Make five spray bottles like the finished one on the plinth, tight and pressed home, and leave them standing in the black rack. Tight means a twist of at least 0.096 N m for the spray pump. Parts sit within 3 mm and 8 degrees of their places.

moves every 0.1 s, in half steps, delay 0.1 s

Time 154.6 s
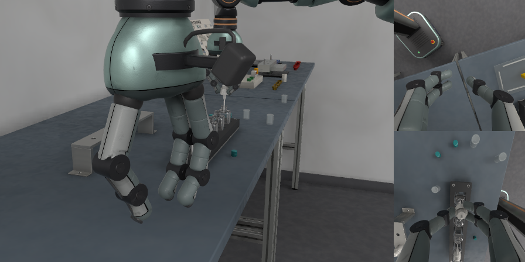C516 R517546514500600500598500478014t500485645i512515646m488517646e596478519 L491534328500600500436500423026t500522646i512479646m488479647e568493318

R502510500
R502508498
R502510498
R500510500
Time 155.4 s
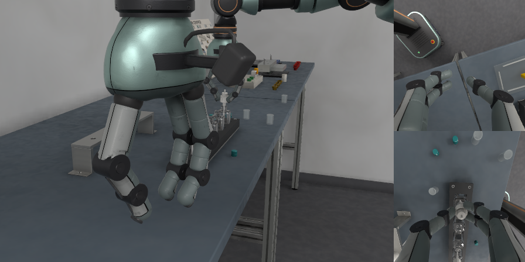C516 R517551514500600500598500478014t500485645i512515646m488517646e596481516 L491534328500600500436500423026t500522646i512479646m488479647e568493318

R502510500
R502510500
R502510500
R502506498
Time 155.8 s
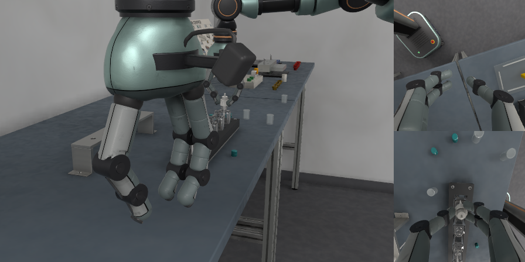C516 R517553514500600500598500478014t500485645i512515646m488517646e596482514 L491534328500600500436500423026t500522646i512479646m488479647e568493318

hold
Rm500492497
Ri500495498
hold
R502500500500524500500t500511495i500492497m500490496
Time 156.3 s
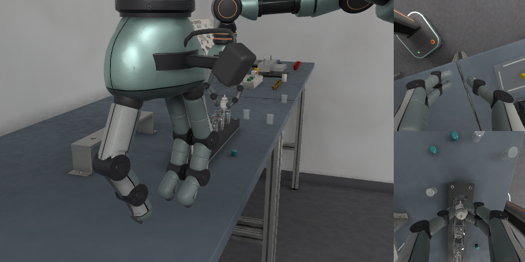C516 R517554514500600500598500478014t500485645i512515646m488516646e596483514 L491534328500600500436500423026t500522646i512479646m488479647e568493318

R502500502500558500500t500512495
R504500502500586500500
R504500500500606502500
R504500500500614502500m500489496
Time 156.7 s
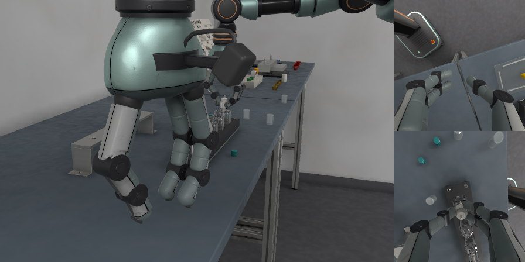C516 R517554515500600500583500444013t500485645i512515646m488516646e595483514 L491534328500600500436500423026t500522646i512479646m488479647e568493318

R504498500500618502500t500514495i500490497m500488496
R504500500500618500500t500516493i500489496m500486495
R504500498500616500500t500517493i500488496
R504500498500618502500m500485494
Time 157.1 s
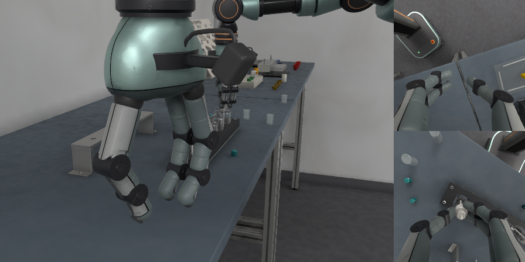C516 R517554515500600500512500401013t500486645i512514646m488516646e596482514 L491534328500600500436500423026t500522646i512479646m488479647e568493318

R504500498500620502500
R504500498500618500500
R504500498500618500500
R502500496500620502500
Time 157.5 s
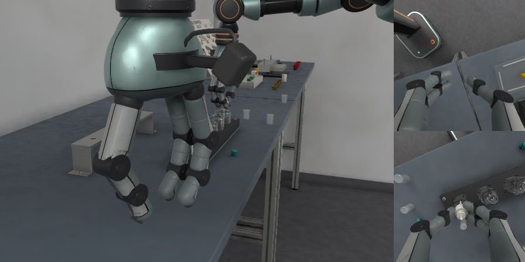C516 R518554515500600500433500426012t500486645i512514646m488516646e596482514 L491534328500600500436500423026t500522646i512479646m488479647e568493318

R502500496500618502500
R502500498500618500500
R502500498500620500500
R500500498500618502500
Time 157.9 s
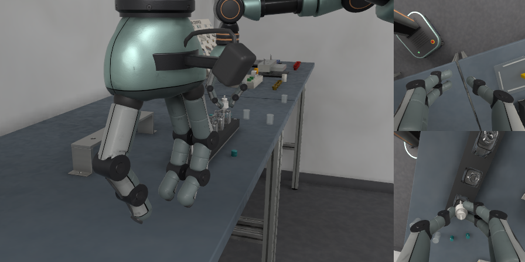C516 R518554514500600500400500504012t500486645i512514646m488516646e597482514 L491534328500600500436500423026t500522646i512479646m488479647e568493318

R500500498500618502500
R500500498500618500500
R500500500500616500500
R500500500500616502500
